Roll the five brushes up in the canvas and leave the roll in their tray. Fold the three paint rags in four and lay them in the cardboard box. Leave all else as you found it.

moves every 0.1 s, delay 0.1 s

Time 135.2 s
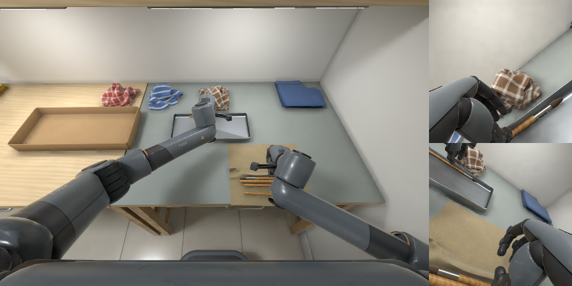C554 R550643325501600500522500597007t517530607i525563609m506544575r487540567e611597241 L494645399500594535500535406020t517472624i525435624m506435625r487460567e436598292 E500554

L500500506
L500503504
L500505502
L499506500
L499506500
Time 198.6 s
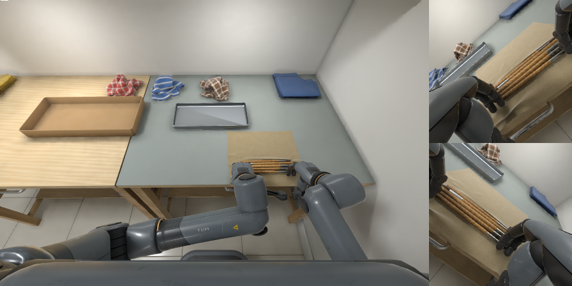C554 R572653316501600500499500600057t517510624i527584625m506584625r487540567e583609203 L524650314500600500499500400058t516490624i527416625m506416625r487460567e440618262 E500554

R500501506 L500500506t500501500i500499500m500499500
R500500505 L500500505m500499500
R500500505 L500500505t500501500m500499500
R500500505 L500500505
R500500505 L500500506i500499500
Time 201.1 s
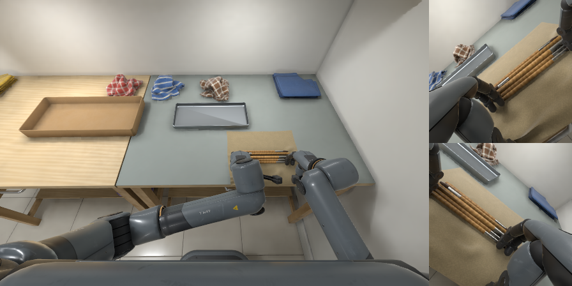C554 R574653326501600500498500600054t517512624i527583625m506582624r487540566e585613214 L523651325500600501499501400054t517488624i527417625m506417624r487460567e441616267 E500554

R500502500r500500501 L500502500i500496500m500496501r500500502
R500503500t499495500m500501500 L500502500
Lt500509500
Rt499494500 Lt500508500
Rm500501500 Lt500507500
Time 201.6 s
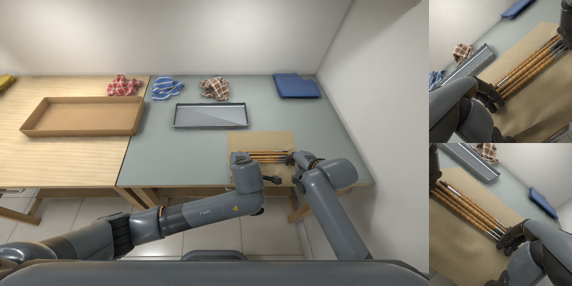C554 R574654327501600501499499600053t517513623i527583625m506582624r487540567e585613214 L523651325500600501499501400052t517486623i527418624m506418624r487460567e441616267 E500554

Rt499497500i500498500m500499500 Lt499503500i500501500m500501500
R500502500 L500502501t499500500
Rt499500500i500497500m500498500 L500502502t500491500i500504500m500503500r500500499
R500502501t500505500m500498500 L500502502t501479498i499509500m500508499r500500497
R501502502t501517498i499492499m500492499r500500498 L500502502t502466493i499515498m500514497
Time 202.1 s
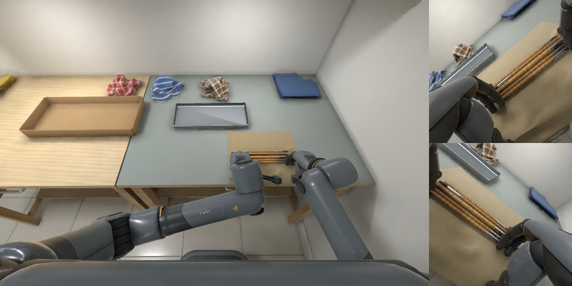C554 R574654327501600501499499600052t517513623i527582625m506581624r487540567e585613214 L523651326500600501499501400055t517490623i527419624m506419624r487460567e441616267 E500554

R501503502t502530494i499486498m500486497r500500497 L500502503t503463490i499518497m500517496r500500497
R500503502t503538489i499481497m500482495r500500497 L500502503t502480494i499515497r500500497
R500502502t502526491i499485497m500486496r500500497 L500501503t500498500i499507499m500506500r500500497
R500502501t501510497i499490498m500493499 L500500502t499507504m500501501
R500501502t499494503i500499500m500501501r500500499 L500500502t499511505i500497502m500497503r500500501
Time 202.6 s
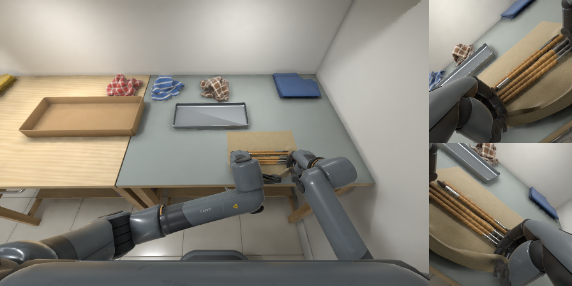C554 R574654328501600501499499600000t519549615i525564622m506562620r487541563e585613215 L523652327500600501499501400000t519453616i525438622m506438621r487460562e441616268 E500554

R499501502t498482507i500504502m500507504r500500503 Lt499515505i501494502m500495503r500500503
R500501502t498475507i501509502m500510504r500500504 L500501502t499518504i501490502m500492502r500500505
R500501503t499481505i501508503m500506503r500500504 L499501503t499511502i501493502m500496501
R500501503t499489503i501509503m500504502 L499502503t499510502i501494502m500495502
R500502502i500504502m500501501 L500502503t499506502i500497502m500500501
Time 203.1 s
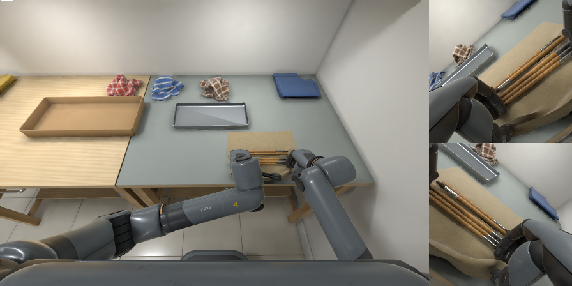C554 R574654329501600501499499600022t517529622i525567624m506568624r487540566e585614217 L523652328500600501499501400023t518471623i525432624m506431624r487460566e441616269 E500554

R500502502m500500501 Lt499505501i500497501
R500503503m500499500 L500503502m500501500
Rt500496501
hold
Rt500498500 Li500497501
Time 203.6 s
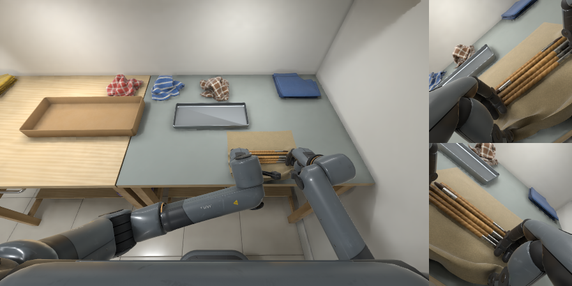C554 R574654330501600501499499600027t517524624i525568625m506569625r487540567e585614218 L523651329500600501499501400027t517476624i525432625m506432625r487460566e442616269 E500554

hold
Rt500499500i500502500 Lt499501501
Ri500501500m500499500 Li500498500m500501500
R500503501t500503499i500497499m500498499 L499503502t500497499i500502499m500502499
Rt501511497i499493498m500495498r500500498 Lt501489497i499507498m500505498r500500498
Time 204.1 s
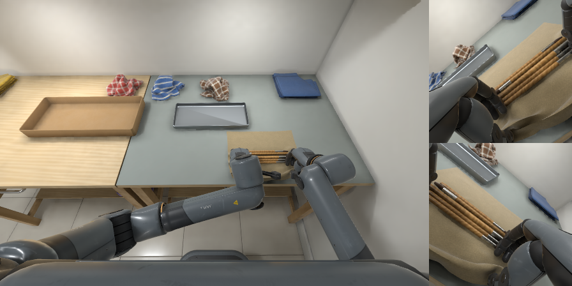C554 R574654330501600501498499600028t517524624i525569625m506568625r487540567e585614218 L524651329500600501499501400027t517476624i525432625m506432625r487460566e442616269 E500554

R500503502t502522494i499487497m500490497r500500497 L499504503t502481495i499511498m500509497r500500497
R501502503t504533488i499484495m500486495 L500503503500500500500t503473491i499513496m500512496
R501501504t504529488i499486495m500487495r500500497 Lt503471488i499515495m500513495r500500497
Rt502518492i499489496m500491496r500500497 L500501501t502482492r500500497
R500500502t502516493m500494498r500500497 L500500501m500505498
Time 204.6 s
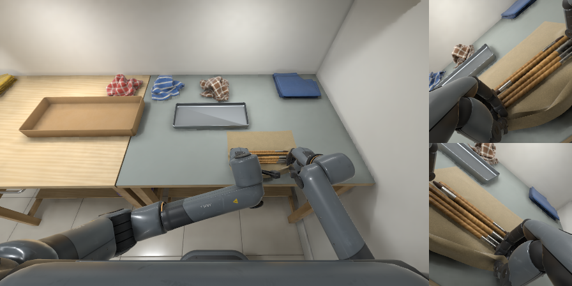C554 R574654331501600500498500600000t518544618i525557622m506555620r487540564e585614218 L523652329500600500499500400000t518456619i525442622m506445620r487460563e442615269 E500554

R500500503t502514494i499488496m500494498r500500497 L500500502t502487495i499511497m500504499r500500497
Ri499487496m500493498 L500501503i499512497m500505499
R500500502t501512495i499488496m500494498r500501497 L500501503t501488495r500499497
R500500503t502514494i499487496m500493497 L500501503t501486494i499513496m500506498
R500501503t502513495m500494498r500501498 L500501503t501487495i499511496m500504499r500499498
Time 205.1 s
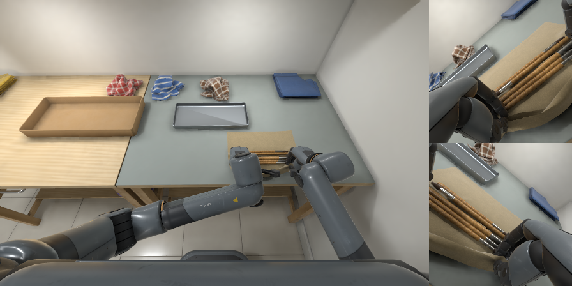C554 R574654332501600501498499600000t518544619i524558624m506554621r487541559e585614219 L523652330500600500499500400000t518457620i524443624m506447621r487459559e442615270 E500554

R500501502t502519491i499485494m500491496r500501499 L500501503t502484493i499513495m500506498r500499499
R500501502t502519491i499485494r500501499 L499501502t502484493r500499499
R500501503t503523488i499482493m500489494 L499501502t503477488i499517493m500509495
Rt503524487 L499501503t503475487i498518492m500510494
R500501502t503525487m500489494
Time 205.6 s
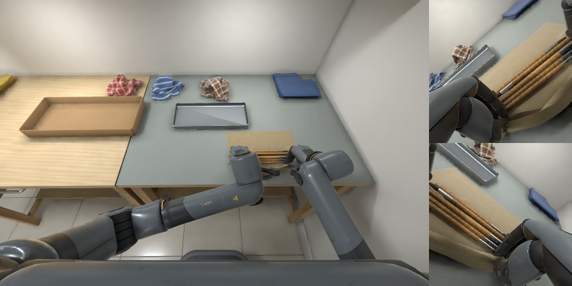C554 R574654333501600501498499600000t518544620i524557624m506553622r486542557e585614221 L523651331500600500499500400000t518457620i524443624m506448622r486458557e442615270 E500554

Ri498482492m500489494 Lt504474486i498519492
R500501501i498481492m500488494 Lm500511494
Rt504526487
Lt504474486i498519492
Rt504527486i498480491m500488493
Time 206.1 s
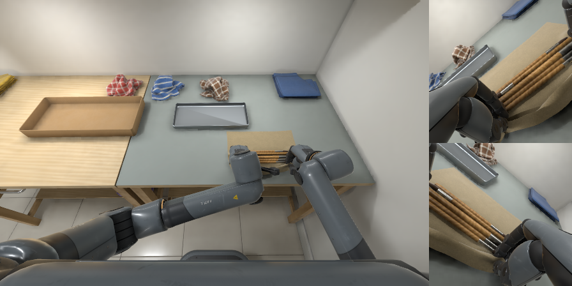C554 R574654333501600501498499600000t518544620i524556625m506552622r486543557e585615221 L523651332500600500499500400000t518456620i524444624m506448622r486457557e442615270 E500554

Rm500487493 Lt504473486
Li498520491m500512494
hold
Rt504527485 Lt504473485
Li498521491
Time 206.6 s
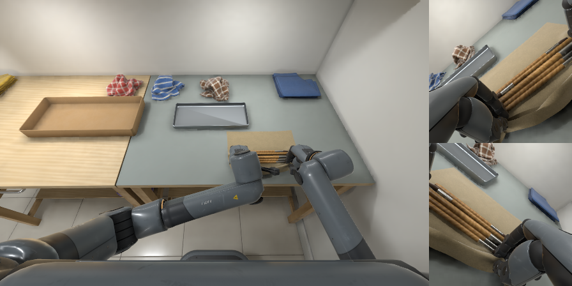C554 R574654333501600501498499600000t518544621i524557625m506552623r486543557e585615221 L523651332500600501499501400000t518456621i524444625m506449622r486457557e442615270 E500554

Lt504472485m500512493
R500499501 L500500500
R500497502 L500498500m500513493
R500495502i498479491 L500496501
R500494501 L500493502t504471484i498521490
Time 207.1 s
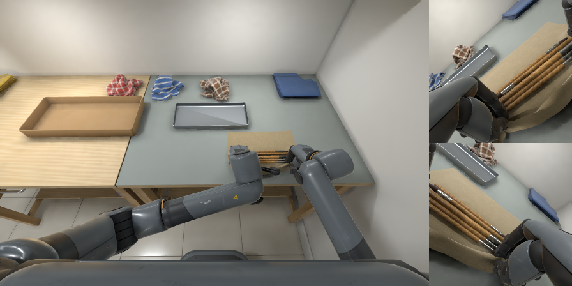C554 R574653333501600500498500600000t518544621i524557625m506552623r486543557e585615221 L523651332500600500499500400000t517456621i524444625m506449622r486457557e442615270 E500554

R500493501m500487492 L500493502
R500493501t504528485 L500493502
R500494501 L500494502i498522490
R500494502 L500494502
Ri498478490 L499495502
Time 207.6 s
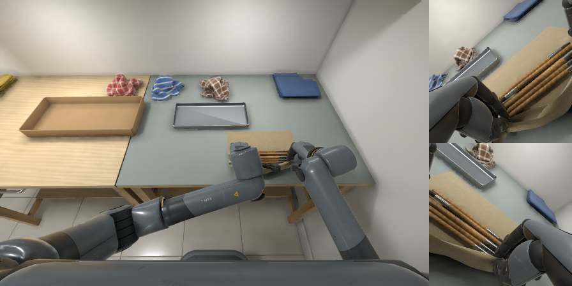C554 R574650334501600501499500600000t518544621i524557625m506552623r486543557e586614222 L523648333500600500499500400000t517456621i524444625m506449623r486457557e443615271 E500554

Rm500486492
L500500500
hold
Lm500513492
hold
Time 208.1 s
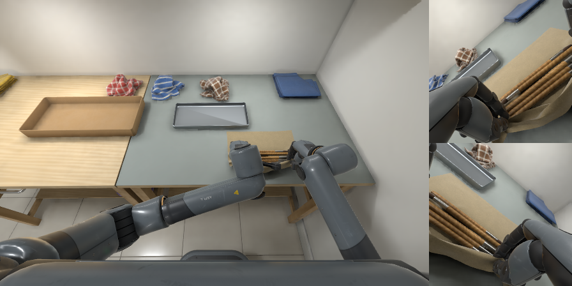C554 R574649334501600500499500600000t518544621i524557625m506552623r486543557e586614223 L523647333500600500499500400000t517456621i524444625m506449623r486457557e443614271 E500554

hold
R500501497 L500502498
R499503495 L500504495
R499504494 L500505494
R499504494 L500504494
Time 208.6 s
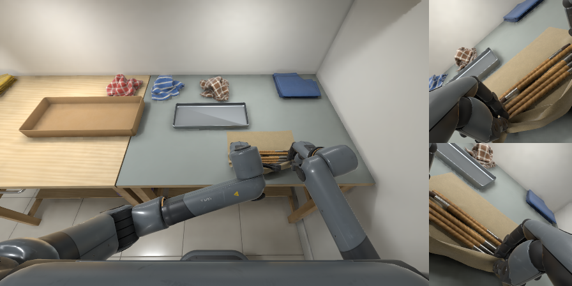C554 R574649333501600500499500600000t518544621i524557625m506552623r486543557e586614221 L523647332500600500499500400000t517456621i524444625m506449623r486457557e442615270 E500554

R500505494 L500504494e497500499
R500505494 L500504494
R500503495 L500503495
R500501495 L501502495
R500501495 L501501495
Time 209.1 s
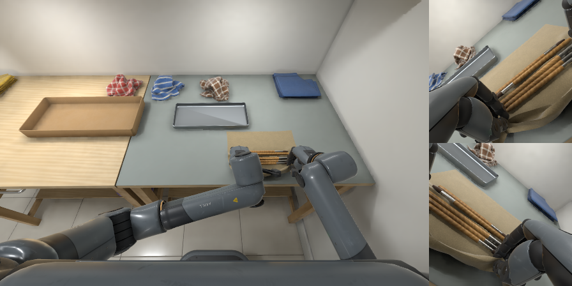C554 R574652330501600500498500600000t518544621i524557625m506552623r486543557e585614218 L523650329500600500499500400000t517456621i524444625m506449623r486457557e441615269 E500554

R500501495 L500501495
R500501495 L500501495
R500501495 L500500495
R500501495 L500500496
R500501495 L500501496
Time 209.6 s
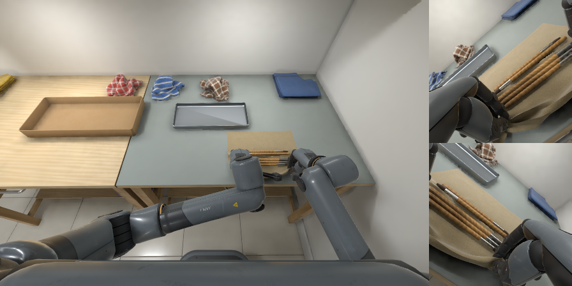C554 R574652328501600501498499600000t518544621i524557625m506552623r486543557e585613215 L523650327500600500499500400000t517456621i524444625m506449623r486457557e441616268 E500554

R500502497 L500502497
R500503499 L499503499
R500504500 L499504500
R500504500 L500503500
L500502500
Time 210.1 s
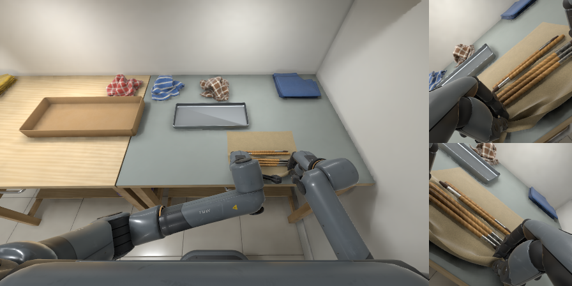C554 R574653326501600501498499600000t518544621i524557625m506552623r486543557e585613214 L523651326500600500499500400000t517456621i524444625m506449623r486457557e441616267 E500554

L500502500
hold
hold
R500502498t503527486i498479491m500487493 Lt504472485i498520491m500512493
R500502497t502516493i499486494m500493496r500499503 L500502499t502483492i499513494m500506496r500501503
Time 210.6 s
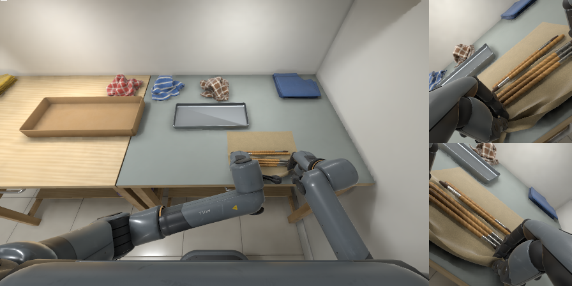C554 R574654327501600501498499600000t518544621i524557625m506552623r486543557e585613214 L523651326500600501499501400000t517456621i524445625m506449623r486457557e441616267 E500554

R500502497t500499500i500497498m500502500r500500506 L500502498t501500500i500502498m500497500r500500506
R500502497t499492502i500501499m500505501r500498509 L500502497t499507502i500499499m500494502r500502509
R500502497t499488502i500503499m500508501 L500502497t499512502i500496499m500490502
R500501497t499489503r500499504 L500502497t499511502r500501504
R500501497t499493501i500505500m500505500 L500502497t500508501i501494500m500494501
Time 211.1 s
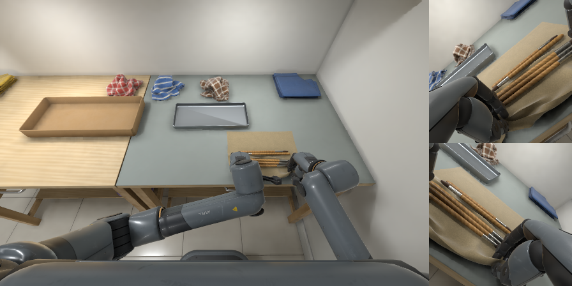C554 R574654325501600501499499600004t517537623i525559624m506557624r487540565e584613212 L523651325500600501499501400003t517462623i525442625m506443624r487460565e441616267 E500554

Rt500495501i500504500m500503500 L500502497
R501502498t500493500m500503500 L500502497t500507501i501494500m500496500
R501502497t500492500i500502500 L500502497t500508501i500495500m500496500
R500501497t499490500i500503500m500503500 L500502497t500509501i501495500m500495500
R500502497t499491501i500503500m500504500 Lt500511500i500498500
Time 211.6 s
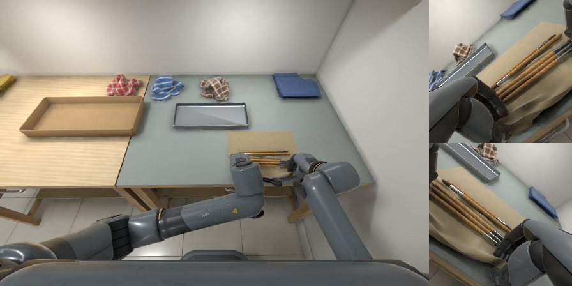C554 R574654324501600501498499600016t517531623i525564624m506564624r487540567e584612211 L523651324500600500499501400017t517468623i525434624m506436624r487460566e441617266 E500554

Rt499492501i500503500m500504500 L500502497t500511500
R500502497t500492501i500505501m500504501 L500502497t499512500i500499500m500497500
Rt500491501 L500502497
R499502497t500490500i501506500m500503500 L500502497t500507500i500497500m500496500
R499502497t500493500m500503500 Lt500505501i500497501
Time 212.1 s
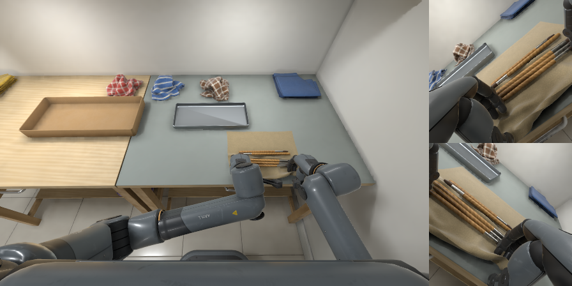C554 R574654323501600501499499600030t517522623i526569625m506569625r487540567e584612210 L523652323500600501499501400034t517481623i526431624m506431624r487460566e440617266 E500554

Rt500499500i501506500m500504500 L500503498t500500501i500496501m500495501
R500502498t500503500m500503500 L500503497t500496500
Rt500504500i500503500m500503500 L500503497t500495500i500496500m500499500
Rt500503500
R500502500
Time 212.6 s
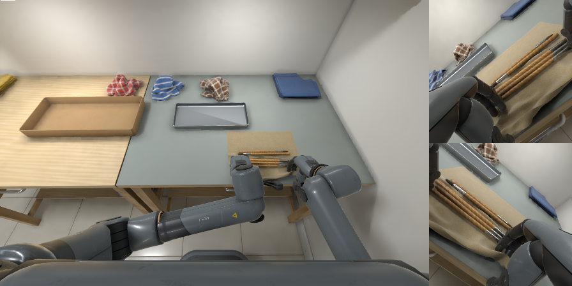C554 R574654322501600501499499600039t517519623i526575625m506574624r487540567e584611209 L523651322500600501499501400039t517481624i526426625m506425625r487460566e440617265 E500554

Ri500501500 Li500499500
Ri500500501 Lm500502500
Rm500500501
Ri500499501 Li500500501
Ri500499500m500499500 Lm500503500
Ri500499500m500499500
R500501500 L500502499m500501500
R500494500i500498500m500499500 L501496499m500499500
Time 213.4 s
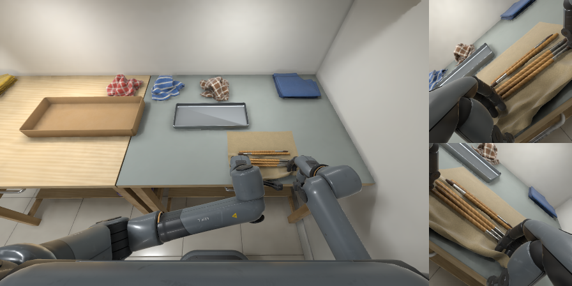C554 R574654322501600501499499600038t517520624i526575625m506574625r487540567e584611209 L523651321500600501499501400036t517480624i526426625m506428624r487460566e440617265 E500554

R500486499i500498499 L502488499i500501499
R500479499 L502482499e503498506
R500480499i500499500 L501482498501500500500t500499500i500502499
R499488497505500500500t500501500 L500490497506500500500i500501500m500501500
R499497495511500500500t500501500i500501500 L500498495511500500500t500498500i500502500m500502500
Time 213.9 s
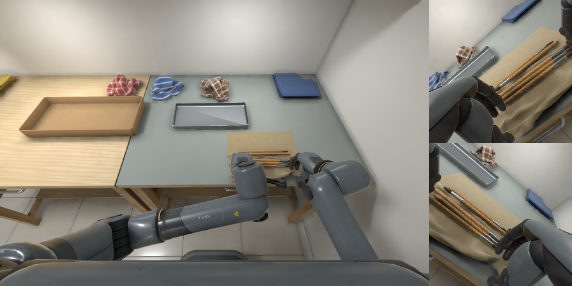C554 R574646321501600501499499600036t517520624i526573624m506573625r487540567e585611209 L524645321500600501499501400036t517480624i526427624m506427624r487460566e441617266 E500554

R498503493514500500500t500505499i500499499m500497499 L499502493513500500500t500494499
R498503493515500500500t500501500i500499500m500499500 L500502492514500500500t500498500m500502500
R499503493514500500500t500503500i500497500m500498500 L500503492514500500500t500496499i500502500m500502499
R500504494514500500500t500499500i500500501 L500504493514500500500t501490498i500505499m500505498r500500497
R500505494514500500500t500502500i500499500m500498500 L500504493514500500500t500499500i500499500m500501500r500500501
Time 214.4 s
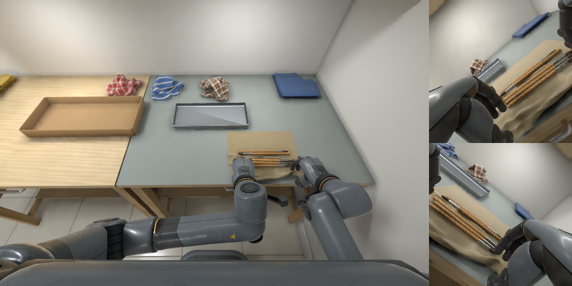C554 R573646319501597524499476597032t517523623i526571624m506571624r487540567e577607195 L524645318500597524499524403030t517476623i526429624m506430624r487460566e437617264 E500554

R499505493514500500500t500499500m500499500 L500503493514500500500t500494499i500503500m500503500r500500499
R499504492514500500500 L500503493514500500500t499504501i500500501m500499501r500500502e496499502
R499504493514500500500t500499500m500501500 L499503493513500500500t500498500i500502500m500501500r500500501
R499502496509500500500 L499502496508500500500t501489498i500505499m500505499r500500498
Lt500503501i500501500m500500501r500500501
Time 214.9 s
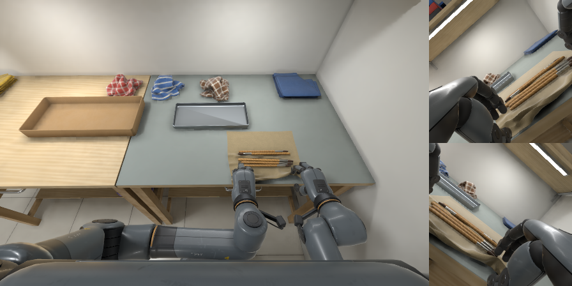C554 R573648317501588548498452588031t517523623i526570624m506570624r487540567e566603185 L524647315500588548499548412023t517471623i525432625m506432624r487460567e435617264 E500554

Lt500506501r500500501
hold
Li500499500m500499500
R500500500 Li500499500
R501502500t500498500i500502500m500502500 L500502499t500499500i500501500m500501500
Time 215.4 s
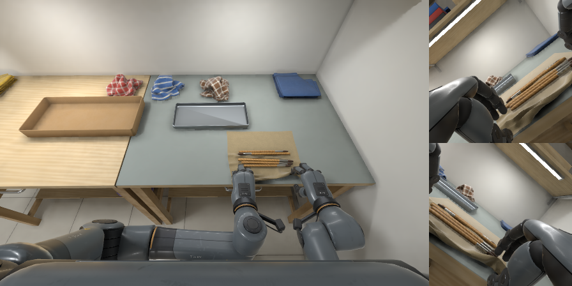C554 R573648316501586550498450586031t517523623i526570624m506571624r487540567e564602185 L524647314500586550499550414025t517474623i525433624m506432625r487460567e435617264 E500554

R501506501 L500505498i500501500
R502508501t500497500i500503500m500503500 L500508498t500498500m500501500
R502509500 L499508498t500491498i500504499m500504498r500500498
R502509500t500497500i500503500m500503500 L499508498t500499500i500501500m500501500r500500499
R501509501 L499508499r500501500
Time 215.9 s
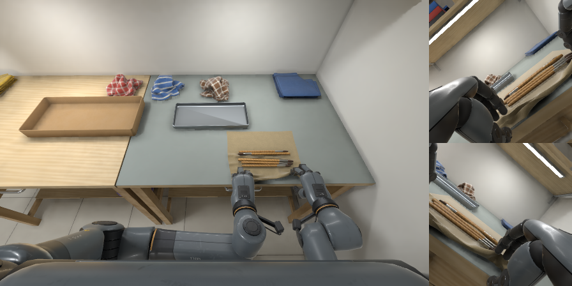C554 R574652317501586550498450586037t517520623i526574625m506574625r487540567e565603185 L523650313500586550499550414017t517469623i525436624m506435624r487460566e435617263 E500554

R500509502t500496500i500504500m500503500 L500508500t500505501i500498501m500498501r500500501
R500510502 L500507501
R501510502t500496500i500503500m500503500 L500507502i500498500
R501510502i500502500 L500507502m500499500
R500507501t500501500i500499500m500499500 L500506500i500500499m500500499
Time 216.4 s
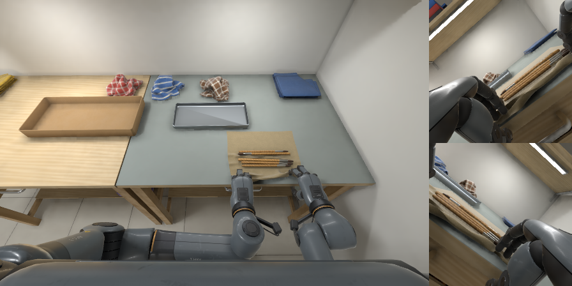C554 R574657318501586550498450586047t517515623i526578625m506578625r487540567e564605187 L523654314500586550499550414023t517473624i525433625m506434625r487460567e435618262 E500554

R499503499t500501500m500499500 Li500501500m500500501
R500502498t500502500i500499500 L500503499t500497500m500502500
R500501497t501508499i500496500m500496499r500500499 Lt501492498i500503499m500505499r500500498
R501500497t500502500i500498500m500497500r500499500 L500502500t500499500i500501500m500501500r500501500
Rt500505500i500497500m500497500r500499500 L499502499t500495499i500503500m500504499r500500499
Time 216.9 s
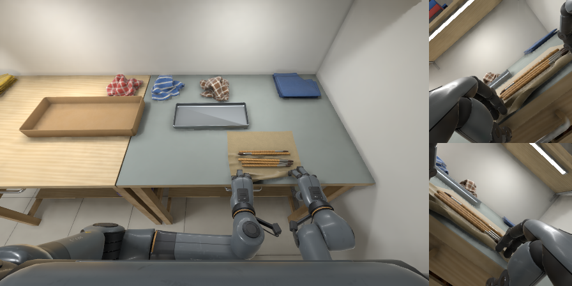C554 R574657317501586551498449586041t517519623i526577625m506578624r487540566e564605187 L524655314500586551499551414018t517468623i525435624m506432625r487460566e435618262 E500554

R500500498t501513498i499492499m500492498r500500498 L499502498t499502501i500500501m500501500r500500501
R500500497t500502501i500496500m500495500r500501500 Lt500497500i500502500m500504499
R500499497t500500501i500495500m500495500 L499502498t501492498i500505499m500507498r500500498
R500499497t499500500i500499500m500498500r500500501 L499502498t500501500i500502499m500502499r500500501
Rt501513497i499493499m500493498r500500498 L500502497t500499500i500504499m500503499r500499500
